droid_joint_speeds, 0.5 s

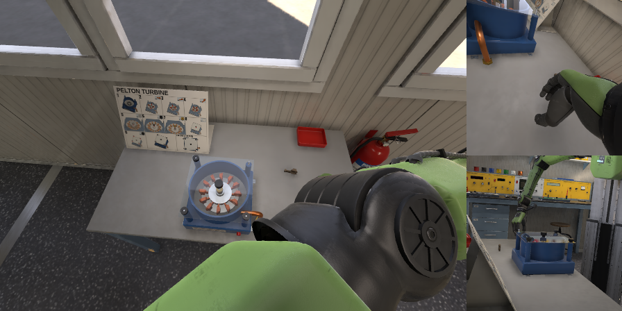R joints -64 65 84 14 71, 132 -487 87, -14 16 -98, 99 0 -14, 40, tips 15 19 124, 24 74 126, 7 74 125, -10 40 66. Torso joints 837. Base. Head -37 57. Camera 106 -43 838, 43 -33 -84, -61 -80 0

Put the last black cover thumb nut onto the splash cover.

[0.03, -0.35, -0.40, 0.43, -0.61, 0.58, 0.000, 0.000, 0.000, 0.000, 0.000, 0.000, 0.000, 0.000, 0.000, 0.000, 0.000, 0.000, 0.000, 0.000, 0.000, 0.000, 0.00, 0.00]
